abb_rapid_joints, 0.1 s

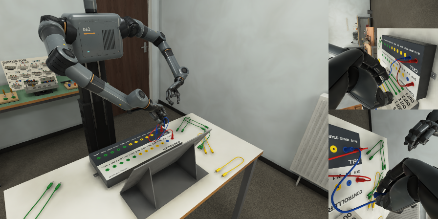R joints 71 25 -111 84 18 -2 4, 504 141 196, 55 26 -80, -50 86 -7, 4, tips 17 38 124, 25 59 124, 6 58 125, -14 43 56. L joints -25 71 -19 96 -36 47 2, 390 331 223, 69 -25 -68, 34 94 -1, 25, tips 17 -26 123, 25 -67 125, 6 -67 124, -13 -40 67. Torso joints 903. Base. Camera 1216 -447 763, -68 57 -46, 63 77 2
T_ROB_R: MoveAbsJ [70.7,25.4,-111.0,83.8,17.5,-2.0,4.0], vmax, fine, tool0;
T_ROB_R: g_MoveTo 4.3;
T_ROB_R: Set_thumb [17.0,37.7,123.7];
T_ROB_R: Set_index [24.6,58.8,124.3];
T_ROB_R: Set_middle [5.6,58.2,124.9];
T_ROB_R: Set_ring [-13.5,42.7,56.3];
T_ROB_L: MoveAbsJ [-25.3,71.1,-19.3,95.6,-36.1,47.3,2.4], vmax, fine, tool0;
T_ROB_L: g_MoveTo 24.7;
T_ROB_L: Set_thumb [17.0,-26.0,123.4];
T_ROB_L: Set_index [25.3,-67.0,124.6];
T_ROB_L: Set_middle [5.6,-67.5,124.4];
T_ROB_L: Set_ring [-13.1,-39.9,66.7];
Set_torso [902.6];
Set_base [0.0,0.0,0.0];

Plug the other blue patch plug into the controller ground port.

T_ROB_R: MoveAbsJ [69.7,20.7,-111.1,78.1,18.5,-1.0,3.7], vmax, fine, tool0;
T_ROB_R: g_MoveTo 0.0;
T_ROB_R: Set_thumb [17.6,47.6,120.7];
T_ROB_R: Set_index [24.6,54.6,123.0];
T_ROB_R: Set_middle [5.6,53.1,122.8];
T_ROB_R: Set_ring [-13.4,42.3,57.0];
T_ROB_L: MoveAbsJ [-24.3,71.3,-19.5,94.3,-36.0,48.6,1.8], vmax, fine, tool0;
T_ROB_L: g_MoveTo 24.5;
T_ROB_L: Set_thumb [17.3,-25.3,123.3];
T_ROB_L: Set_index [25.4,-66.9,124.7];
T_ROB_L: Set_middle [5.6,-67.3,124.4];
T_ROB_L: Set_ring [-13.2,-39.8,66.7];
Set_base [-0.2,0.0,0.0];
